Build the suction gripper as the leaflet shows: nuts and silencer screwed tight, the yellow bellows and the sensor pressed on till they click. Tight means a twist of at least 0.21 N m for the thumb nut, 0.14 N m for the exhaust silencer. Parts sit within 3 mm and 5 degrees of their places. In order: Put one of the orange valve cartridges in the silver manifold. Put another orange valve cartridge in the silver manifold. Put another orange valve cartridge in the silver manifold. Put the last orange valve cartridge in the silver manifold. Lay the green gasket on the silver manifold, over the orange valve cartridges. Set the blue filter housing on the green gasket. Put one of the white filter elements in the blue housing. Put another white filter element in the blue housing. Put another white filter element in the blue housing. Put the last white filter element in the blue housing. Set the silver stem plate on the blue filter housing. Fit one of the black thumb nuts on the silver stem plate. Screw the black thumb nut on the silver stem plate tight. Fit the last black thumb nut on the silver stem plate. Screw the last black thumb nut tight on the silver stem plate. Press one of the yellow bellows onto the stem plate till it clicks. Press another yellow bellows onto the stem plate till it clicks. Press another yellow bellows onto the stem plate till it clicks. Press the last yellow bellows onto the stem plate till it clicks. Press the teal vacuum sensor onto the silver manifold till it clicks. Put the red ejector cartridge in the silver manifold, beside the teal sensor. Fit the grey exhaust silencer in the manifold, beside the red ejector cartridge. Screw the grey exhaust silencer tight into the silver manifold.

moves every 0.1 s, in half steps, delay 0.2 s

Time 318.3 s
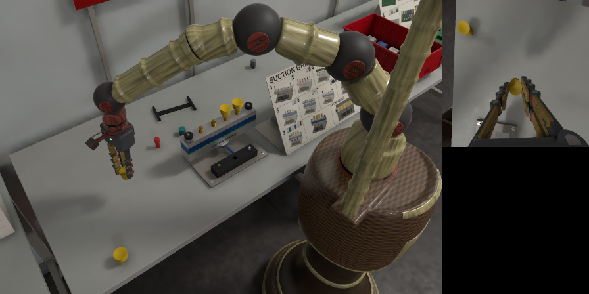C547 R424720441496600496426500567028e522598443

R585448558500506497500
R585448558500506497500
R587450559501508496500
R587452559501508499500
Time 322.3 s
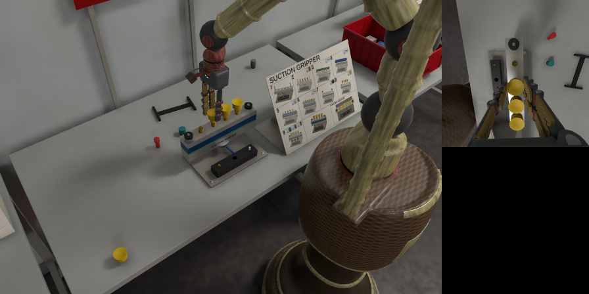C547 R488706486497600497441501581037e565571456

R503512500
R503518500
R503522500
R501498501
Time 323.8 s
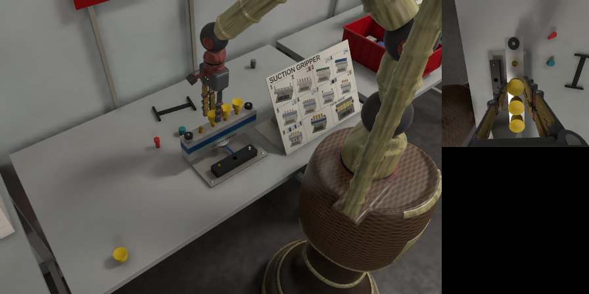C547 R488707486497600497441501581037e565571456

hold
hold
hold
R503496500500500500500
hold
hold
hold
R503496500500500500521
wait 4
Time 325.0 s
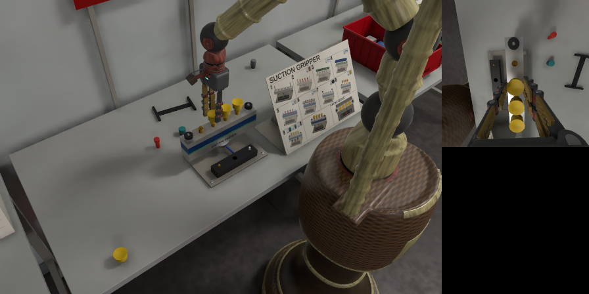C547 R488707486497600497441500581037e565571456

hold
hold
hold
hold
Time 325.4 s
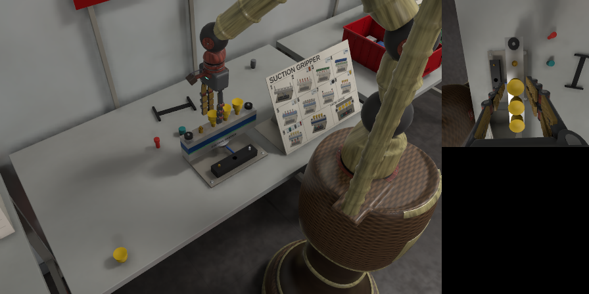C547 R488707486497600497441501581058e565571456

R503490500
R504480498
R503460497
R501448493
R489446479500498500500
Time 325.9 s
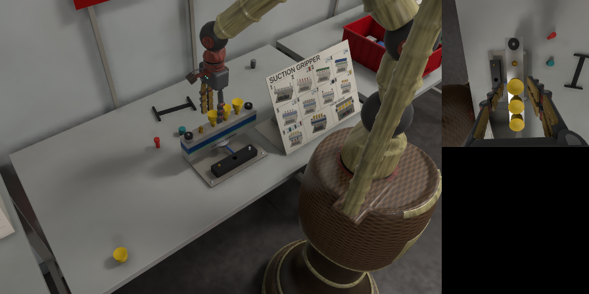C547 R488705486497600497441501581058e567569456

R477458460500494500500
R459484436500490500500
R448508418501488499500
R442526409501488499500
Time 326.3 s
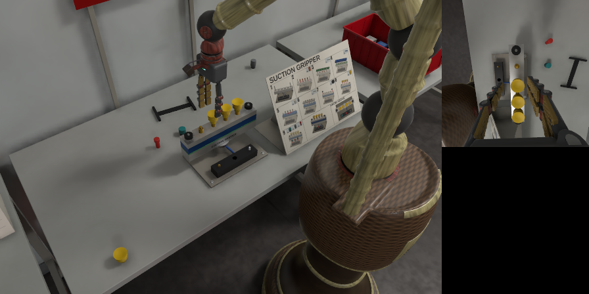C547 R485696480497600497439500579058e568568452

R442530409500488500500
R446532411499488501500
R446532411499486501500
R446534411499486501500
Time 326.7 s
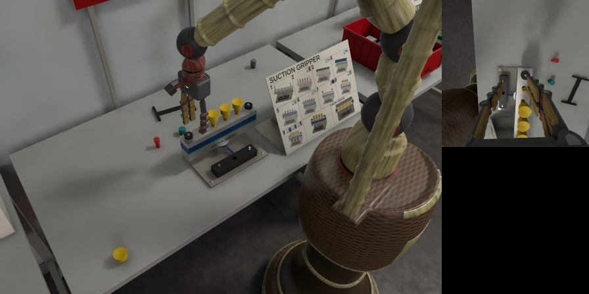C547 R472701462498600499432500574058e557572447

R443534411499488501500
R443534411499488501500
R443532411499486501500
R446532411499488501500
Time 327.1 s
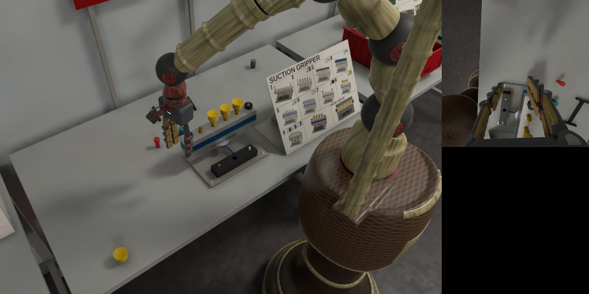C547 R460709443499600499426500567058e545579440

R446532411499488501500
R445534412499488501500
R443534411499486501500
R445534412500488503500
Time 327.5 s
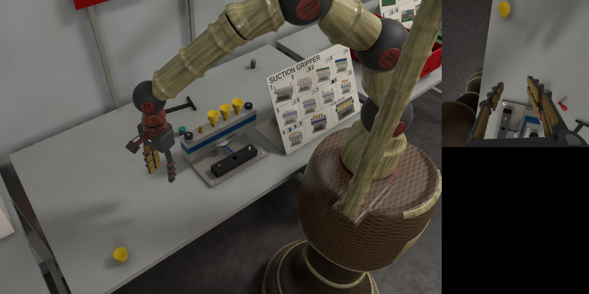C547 R448716425500600499420501560058e534588432

R445532412500488503500
R443532411499488501500
R443532411499486501500
R445534412501486501500
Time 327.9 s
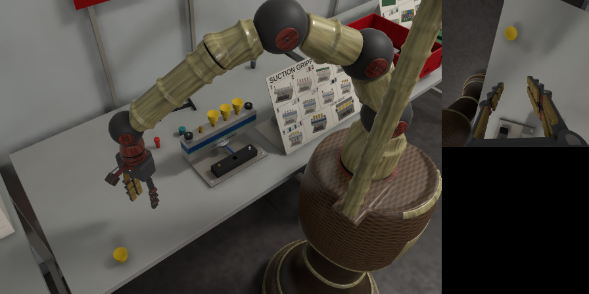C547 R436723407500600500415500552058e523599423

R448534415500488503500
R454536426499490501500
R463534442499492501500
R477528463499494501500
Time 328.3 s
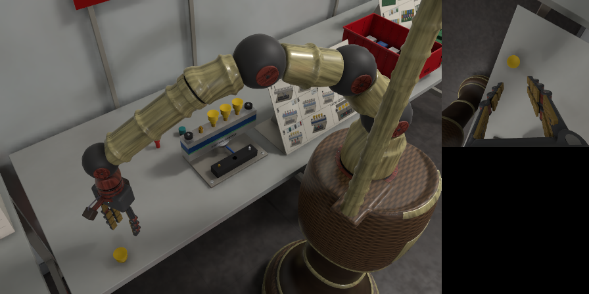C547 R425731388501600500410500545058e514614413

R488520478
R497510492
R500502497
hold
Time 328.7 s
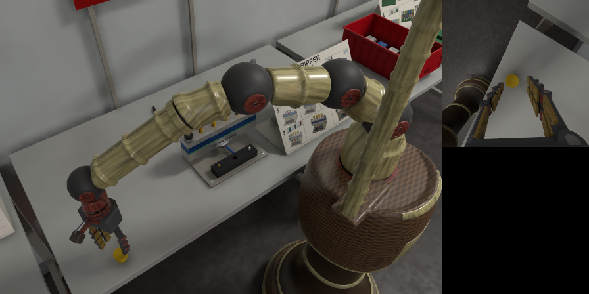C547 R420737381501600500409501541058e510621410

R503498500
hold
hold
R507498498501500501492
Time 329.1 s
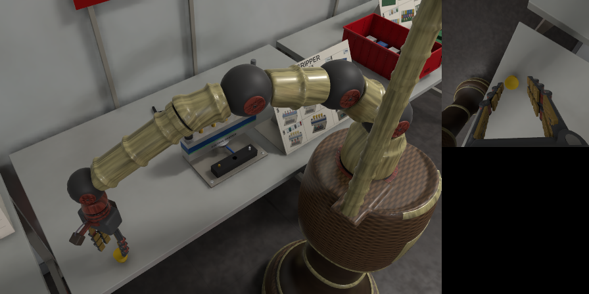C547 R419738381500600500409500541058e510622410

R511504499
R517518496
R518532498500498500500
R514538499
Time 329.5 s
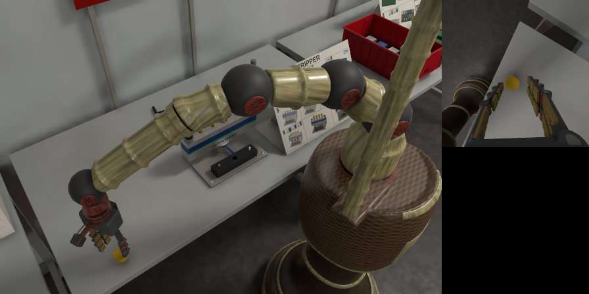C547 R420739381500600501409500541058e511622409

R507534501
R504522501
R503508500
R503498500
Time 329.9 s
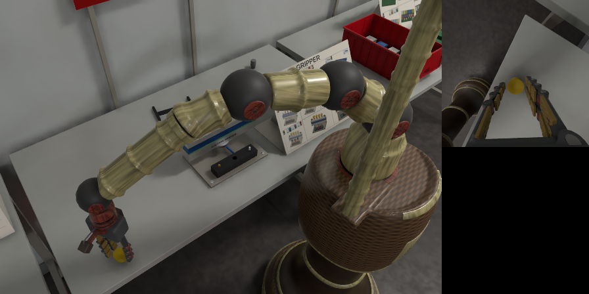C547 R422747380500600501409500541050e510625408

hold
hold
R503496500500500500474
hold
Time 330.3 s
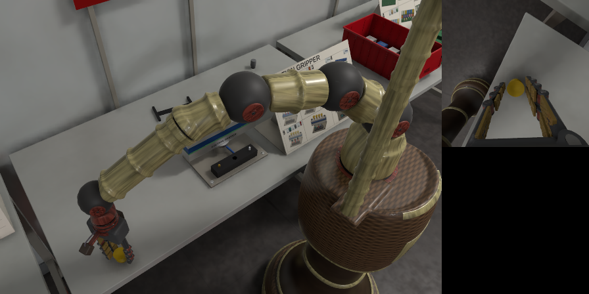C547 R422748380500600501409500541050e510625408

hold
hold
hold
hold
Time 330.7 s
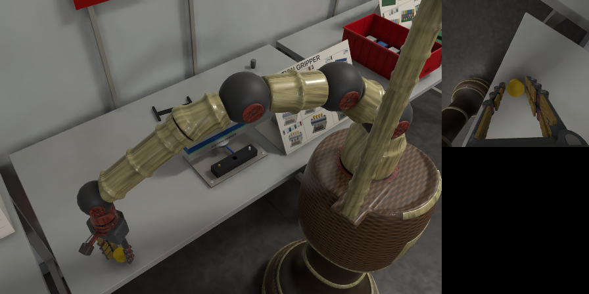C547 R422748380500600501409500541048e509625408

hold
hold
hold
hold
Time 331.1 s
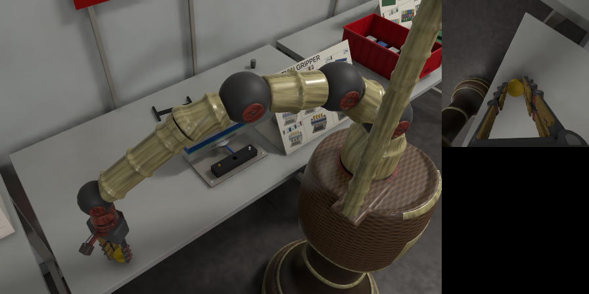C547 R422748380500600501409500541034e509625408

R504494501
R504490501
R504476504
R508454510499502501500
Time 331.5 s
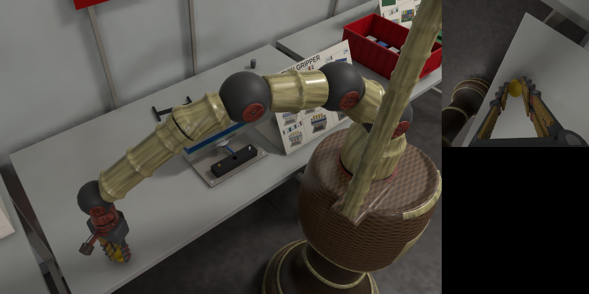C547 R422747380500600501409500541029e510625408

R518436527499504501500
R534432552500508500500
R546436574501512499500
R553444588501514499500
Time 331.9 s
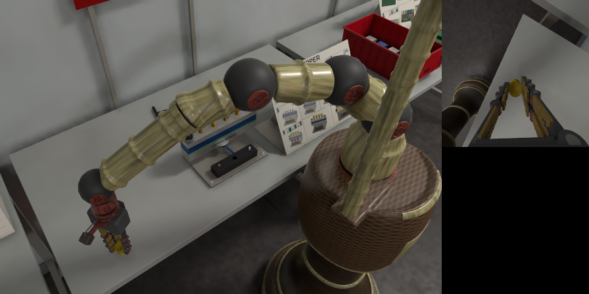C547 R425737386499600500410499543028e514614412

R556452593500514497500
R556454593500514497500
R554452592501514499500
R557452592501514499500
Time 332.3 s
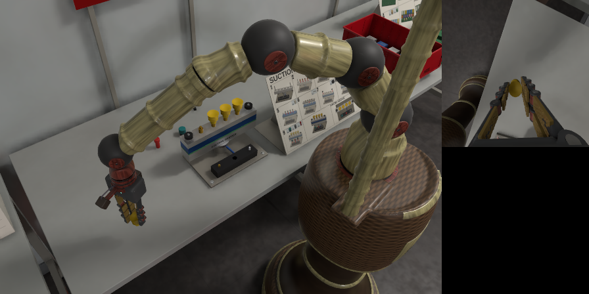C547 R436727404499600499415500552028e523600423

R557452592501514499500
R557452595501516499500
R557452595501516499500
R556452593501514499500
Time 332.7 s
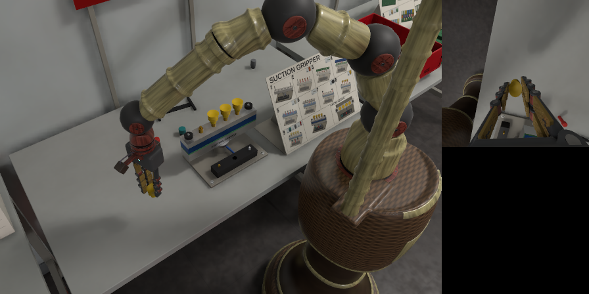C547 R447718424499600500420499561028e534588432

R556452593501514499500
R556452593501514499500
R556452593500514497500
R556452593500514497500
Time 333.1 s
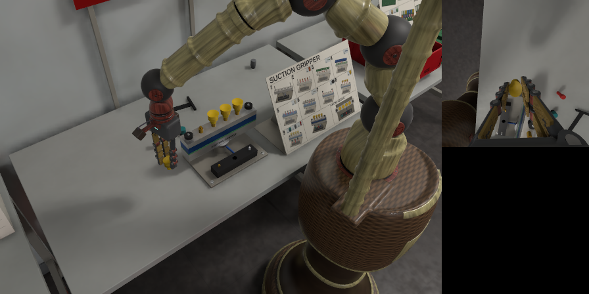C547 R458709443499600499427499568028e545579441

R557458595501516499500
R560466598501516499500
R557476595501514499500
R551488587501512499500
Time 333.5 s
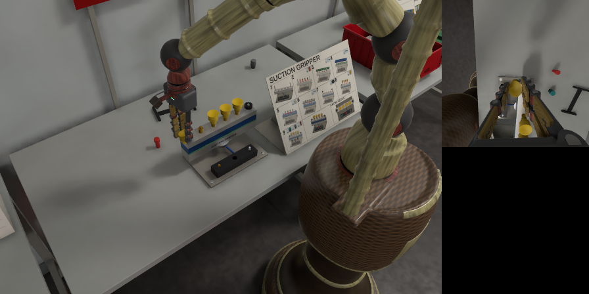C547 R469701462499600499435500576028e556573448

R542500567503510497500
R526510545501508499500
R514512523
R508508510
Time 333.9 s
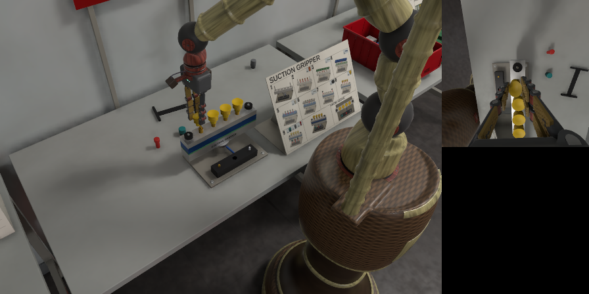C547 R477701477500600499441501580029e560571453

R504500504
hold
hold
hold
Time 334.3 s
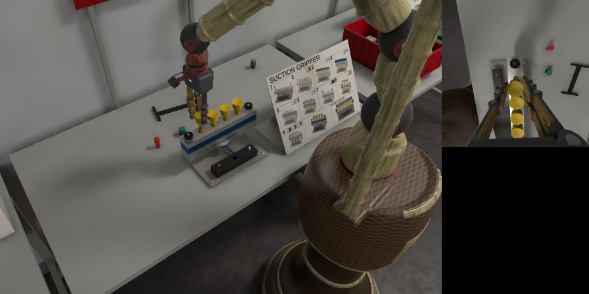C547 R478702478500600499441501581034e560572453

hold
hold
hold
hold
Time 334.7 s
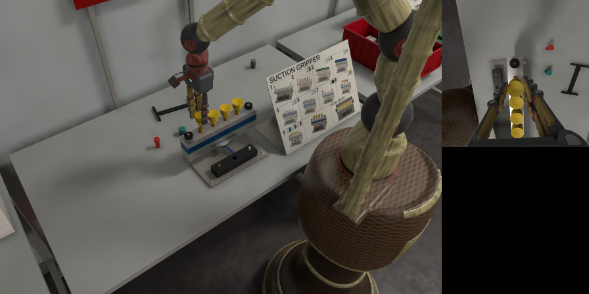C547 R478702478500600499441500581036e560572453

R503498500
R501502499503500500500
R501506499
R501508499
R503506500
R503506500
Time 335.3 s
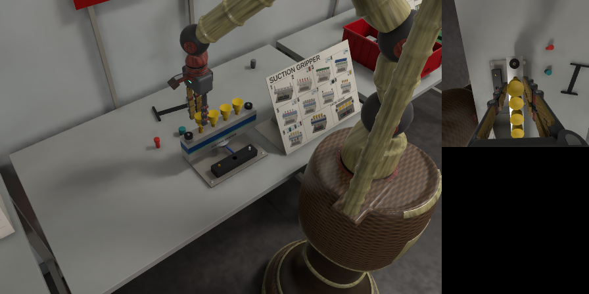C547 R477704478500600501441500581037e559572453

R504508501
R503508500
R503508500
R503508500
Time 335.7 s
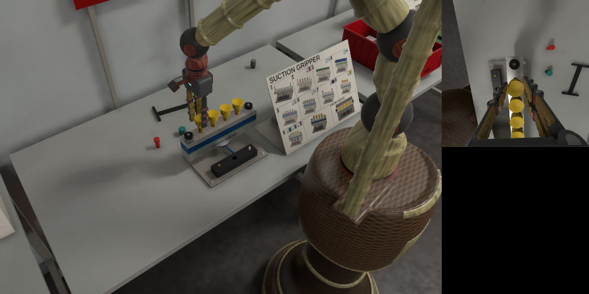C547 R477706478500600501441500581037e558573454

R504508498
R503508500
R503512500
R504518501
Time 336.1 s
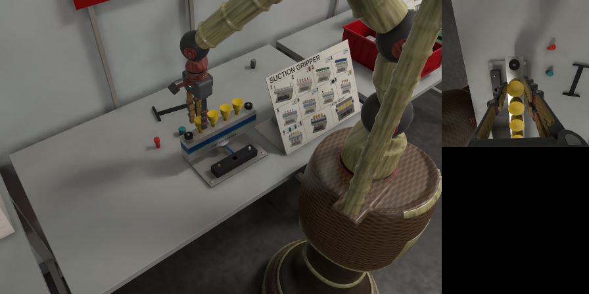C547 R477707478500600501441499581037e557574454

R504522501
R503526500
R501498501
R503498500
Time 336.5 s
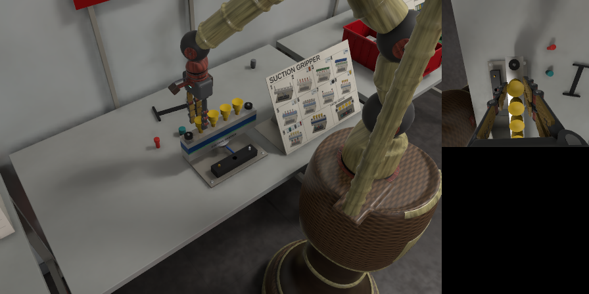C547 R477708478500600501441499581037e556574454

hold
hold
hold
hold
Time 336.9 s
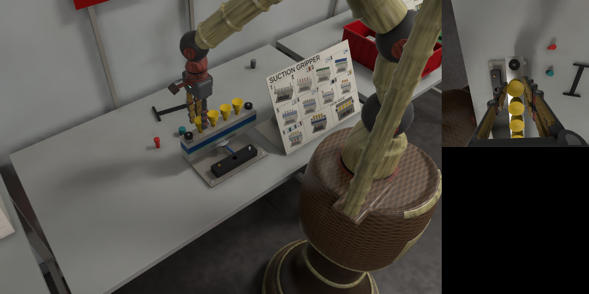C547 R477708478500600500441500581037e557574454

R503494500
R503492500
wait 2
R504496498
hold
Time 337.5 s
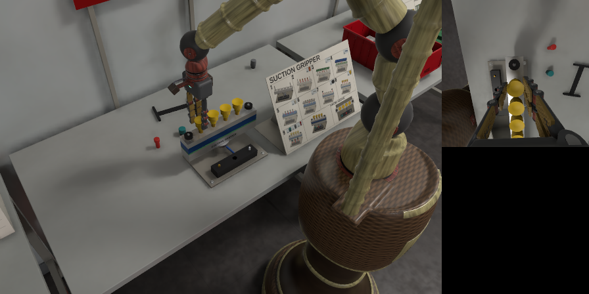C547 R477708478500600500441500581037e557574454

hold
hold
R503496500
hold
hold
hold
R503496500500500500515
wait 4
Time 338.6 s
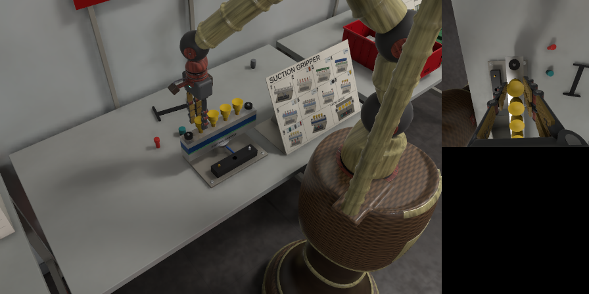C547 R477707478500600500441500581040e557574454

hold
hold
R506490500
R504480501
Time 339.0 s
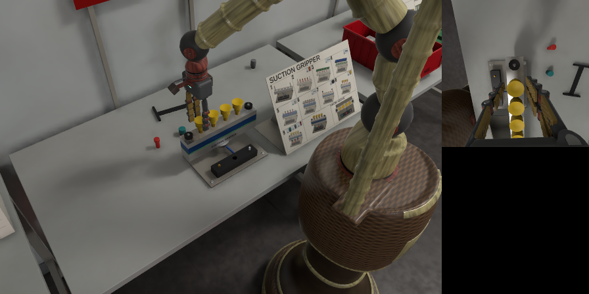C547 R477707478500600500441500581052e557574454

R501460501
R499444507
R489442525500496500500
R475456545500492500500
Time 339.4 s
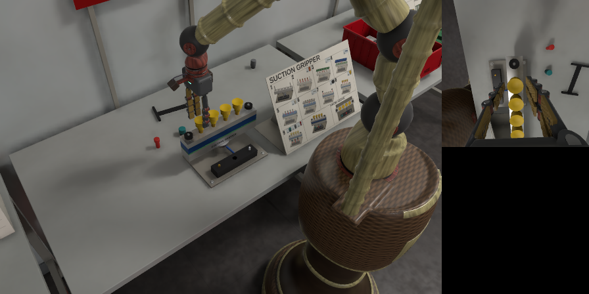C547 R477701478500600500441500581052e560572453

R460488569500488500500
R452520583500488500500
R456556579500488500500
R464578567500490500500
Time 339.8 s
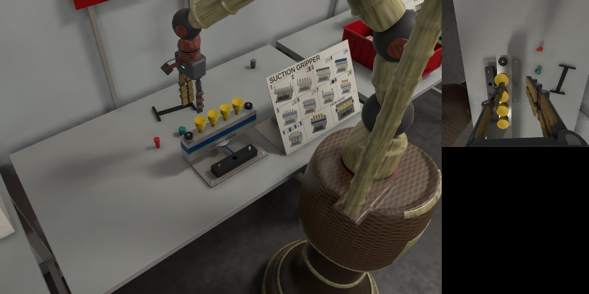C547 R469698491500600500435500576052e554575459

R470590554501490501500
R473594548502490504500
R476598548502492504500
R476598548501492501500
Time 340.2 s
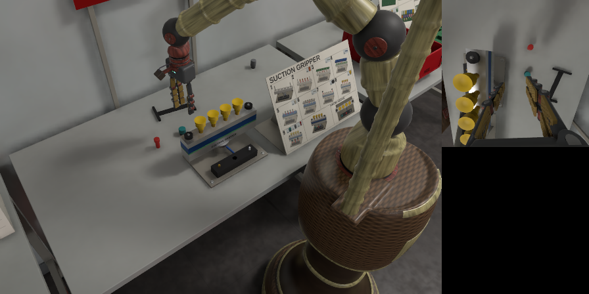C547 R461715503501600500430501571052e541587468

R477590541501494501500
R483578531501496501500
R491556519502496504500
R498534509
